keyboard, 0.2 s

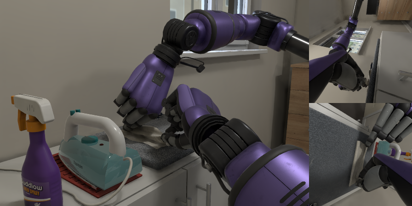R -92 252 903, -58 66 48, -13 50 -86, 0, tips 26 71 218, 30 92 221, 11 78 110, -18 75 98, -39 73 89. L 40 246 763, -56 47 68, -39 58 -72, 0, tips 26 -70 216, 30 -92 217, 11 -79 109, -18 -75 98, -39 -73 89. Camera 1112, 0 20 98, 100 1 0

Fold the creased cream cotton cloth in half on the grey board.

R> a2 f1 s1 i1 l1 L> a4 f3 s2 l1
